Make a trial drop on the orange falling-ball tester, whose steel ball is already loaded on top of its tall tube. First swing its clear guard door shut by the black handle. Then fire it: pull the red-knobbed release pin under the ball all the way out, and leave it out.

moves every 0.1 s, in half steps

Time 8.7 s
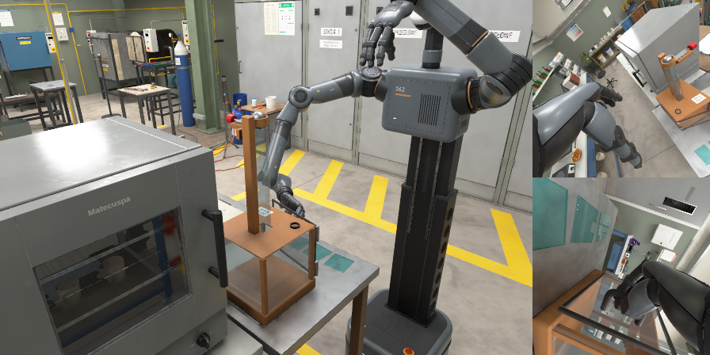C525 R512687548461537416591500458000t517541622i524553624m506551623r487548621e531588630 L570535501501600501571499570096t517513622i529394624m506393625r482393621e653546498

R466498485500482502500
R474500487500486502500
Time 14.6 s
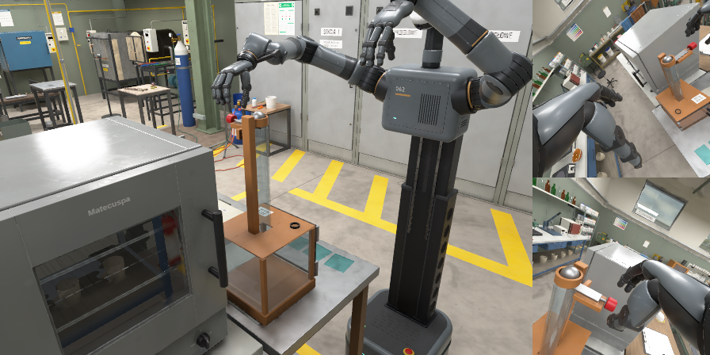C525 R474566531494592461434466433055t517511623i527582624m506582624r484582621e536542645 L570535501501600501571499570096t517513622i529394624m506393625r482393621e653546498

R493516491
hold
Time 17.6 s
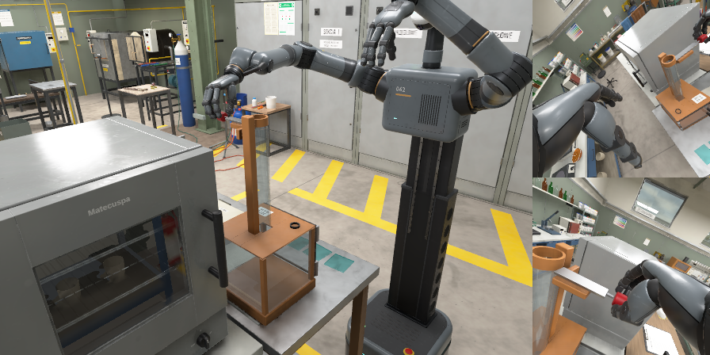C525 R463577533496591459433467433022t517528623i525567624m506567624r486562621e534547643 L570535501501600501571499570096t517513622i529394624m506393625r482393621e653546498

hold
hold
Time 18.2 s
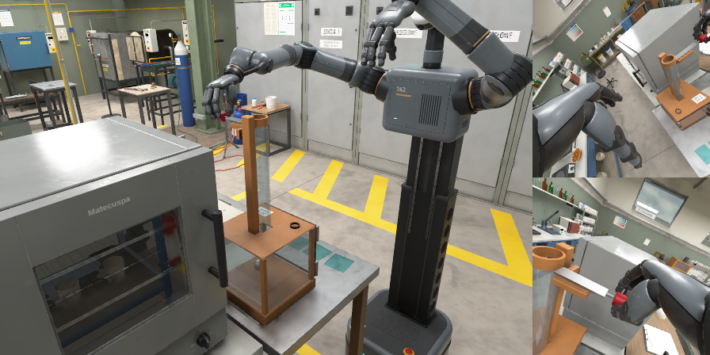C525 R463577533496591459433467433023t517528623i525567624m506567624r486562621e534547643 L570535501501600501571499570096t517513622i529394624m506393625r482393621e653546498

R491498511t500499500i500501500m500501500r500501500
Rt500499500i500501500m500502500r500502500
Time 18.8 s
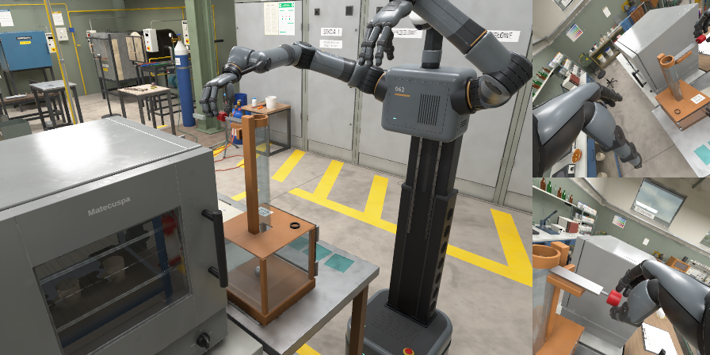C525 R462576536496591459433467433032t517523623i526571625m506571624r486567621e534547643 L569535502501600501571499570096t517513622i529394624m506393625r482393621e653546498

R512476512t499483500i502516500m500516500r499515500
R516468526t500482500i502517500m500517500r498518500
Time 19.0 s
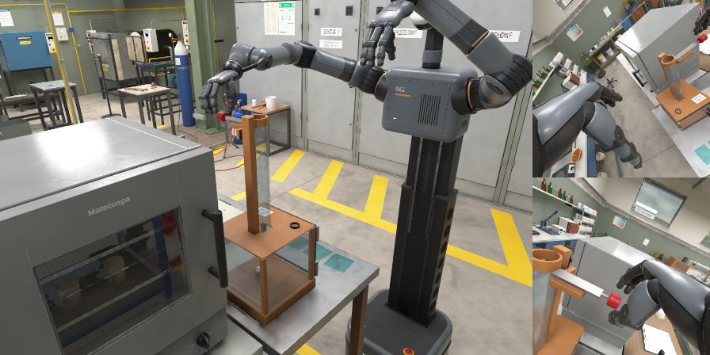C525 R463573536496591459433467433051t517514623i527581625m506581624r485579621e534546645 L570535501501600501571499570096t517513622i529394624m506393625r482393621e653546498

R526462541i501511500r499514500
R540460555
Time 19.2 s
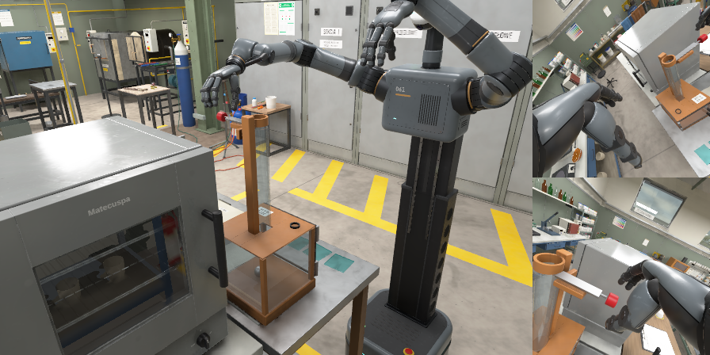C525 R465569540496591459433467433071t517503624i528591625m506591624r484589622e535545650 L570535501501600501571499570096t517513622i529394624m506393625r482393621e653546498

R550462566
R558468567
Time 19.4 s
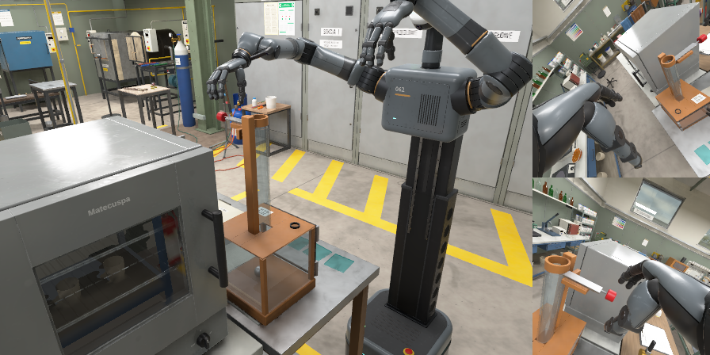C525 R470565547495591459433467434075t517501623i528592625m506592624r483593621e538544658 L570535501501600501571499570096t517513622i529394624m506393625r482393621e653546498

R561476562
R556482557
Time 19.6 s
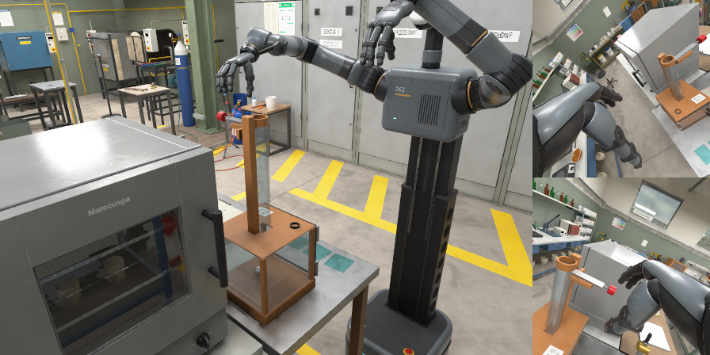C525 R477562554495591459433467434075t517501623i528592625m506592624r483593621e541545666 L570534502501600501571499570096t517513622i529394624m506393625r482393621e653546498

R549486548
R538492537
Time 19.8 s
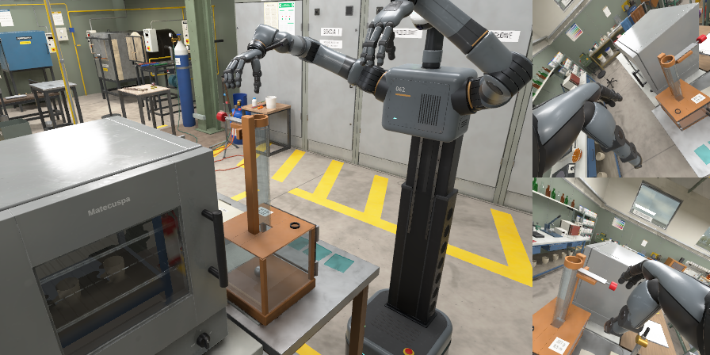C525 R482560560495591459433467434075t517501623i528592625m506592624r483593621e544545673 L570535501501600501571499570096t517513622i529394624m506393625r482393621e653546498

R526496525
R514498512
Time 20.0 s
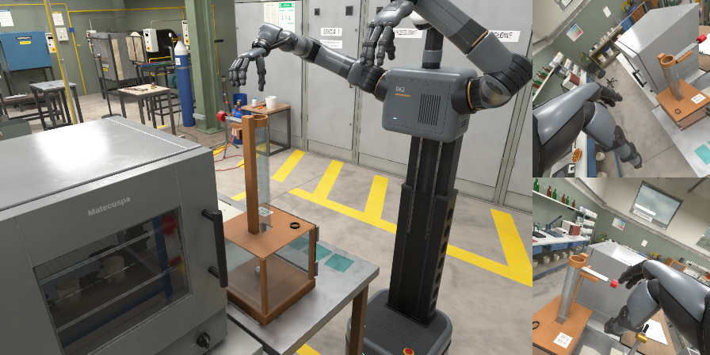C525 R485560563496591459433467434075t517501623i528592625m506592624r483593621e546546676 L570535501501600501571499570096t517513622i529394624m506393625r482393621e653546498

hold
hold
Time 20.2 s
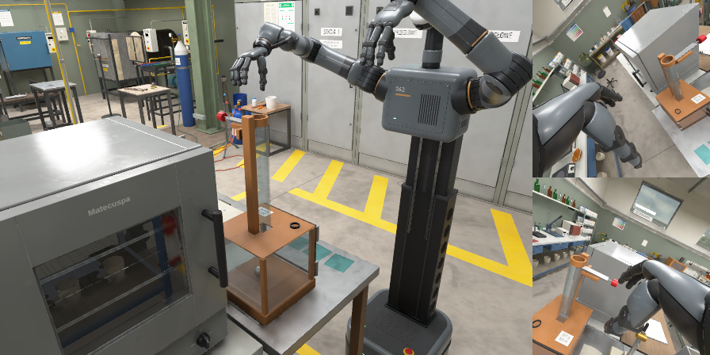C525 R486560563496591459433467434075t517501623i528592625m506592624r483593621e546546677 L570535501501600501571499570096t517513622i529394624m506393625r482393621e653546498

hold
hold
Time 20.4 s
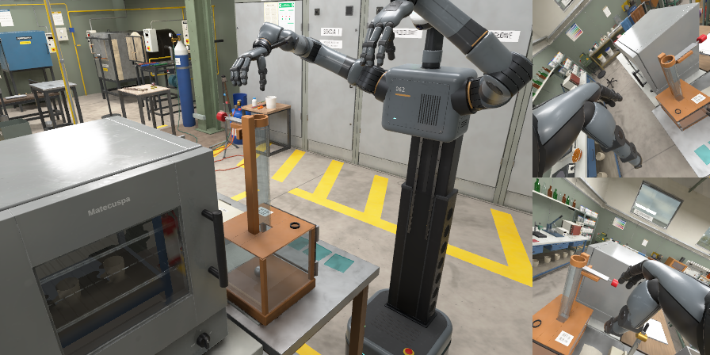C525 R486560563496591459433467433075t517501623i528592625m506592624r483593621e546546677 L570535501501600501571499570096t517513622i529394624m506393625r482393621e653546498

R500500500
hold
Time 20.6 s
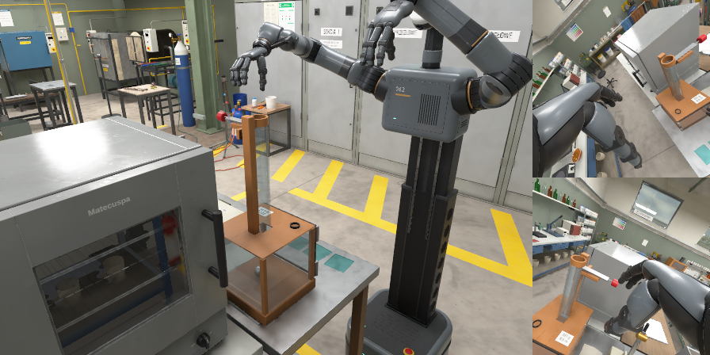C525 R486560563496591459433467433075t517501623i528592625m506592624r483593621e546546677 L570535501501600501571499570096t517513622i529394624m506393625r482393621e653546498

hold
hold
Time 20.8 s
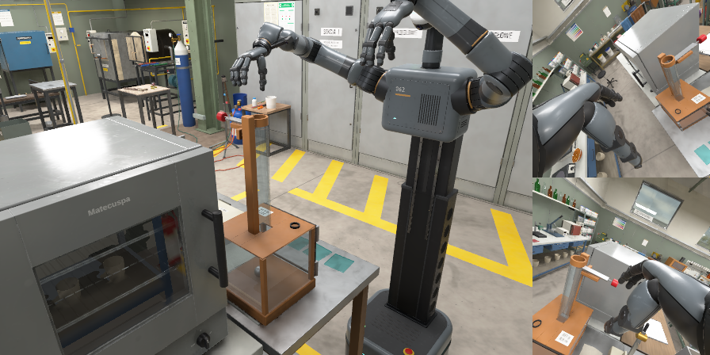C525 R486560563496591459433467433075t517501623i528592625m506592624r483593621e546546677 L570535501501600501571499570096t517513622i529394624m506393625r482393621e653546498

hold
hold
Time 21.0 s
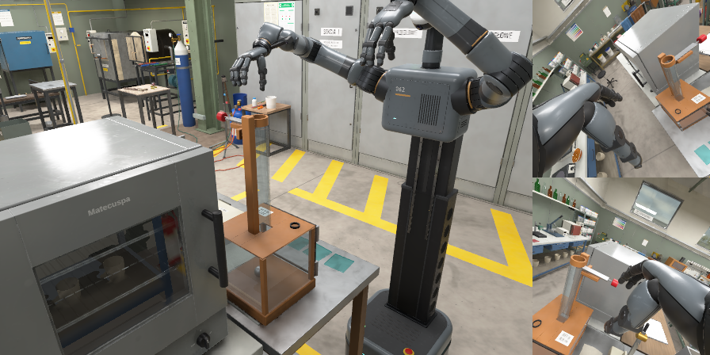C525 R486560563496591459433467433075t517501623i528592625m506592624r483593621e546546677 L570535501501600501571499570096t517513622i529394624m506393625r482393621e653546498

hold
hold
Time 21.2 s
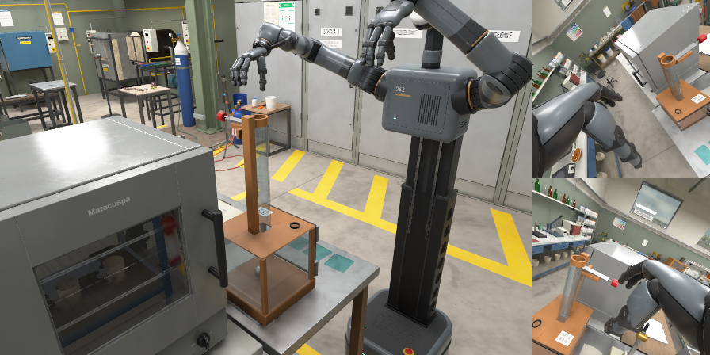C525 R486560563496591459433467433075t517501623i528592625m506592624r483593621e546546677 L570535501501600501571499570096t517513622i529394624m506393625r482393621e653546498

done
